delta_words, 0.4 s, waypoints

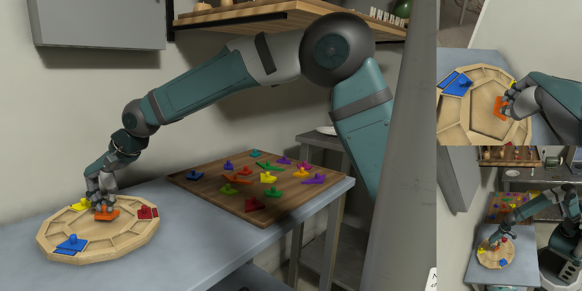R -253 313 581, 2 100 0, -91 2 42, 5, tips 15 35 125, 24 56 125, 7 54 126. Base. Camera 367, 0 28 96, 100 -1 0

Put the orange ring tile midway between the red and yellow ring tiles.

R right 14 away 77 tipaway 2 cw 5 tipleft 1 close 5t500505499i500497499m500497499 B500500500
